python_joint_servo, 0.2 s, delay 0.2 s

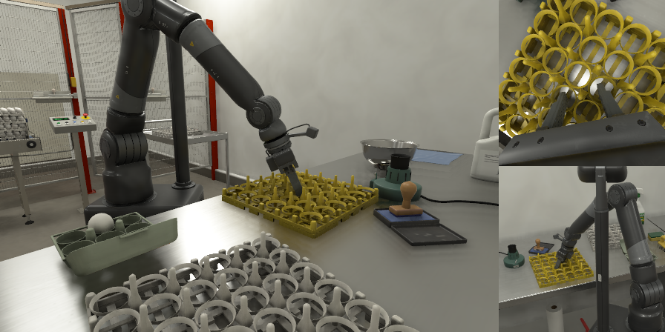R joints -52 21 19 117 6 21 152, 232 542 31, -1 41 -91, 100 1 0, 57. Camera 951 438 276, -97 -3 -24, -3 100 -1
arm.servo_j([-0.900, 0.374, 0.335, 2.035, 0.112, 0.358, 2.657])
arm.gripper.move(0.057)

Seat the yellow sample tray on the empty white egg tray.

arm.servo_j([-0.897, 0.378, 0.337, 2.037, 0.116, 0.349, 2.655])
